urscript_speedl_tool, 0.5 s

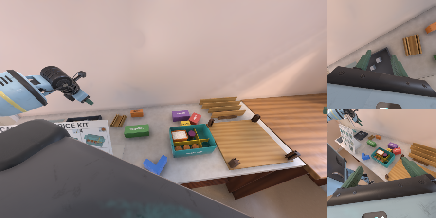R 411 201 161, -70 50 51, 59 -1 81, 110. L -436 382 488, -12 87 48, 80 37 -47, 57. Base. Camera 1445, 0 68 73, 100 0 0

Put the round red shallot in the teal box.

speedl(in_tool([0.000, 0.000, 0.000, 0.00, 0.00, 0.00]), a=5) # right
rq_move(0) # right
speedl(in_tool([-0.171, -0.203, -0.026, 0.17, -0.16, -0.34]), a=5) # left
rq_move(123) # left
set_base([0.000, 0.000, 0.000])
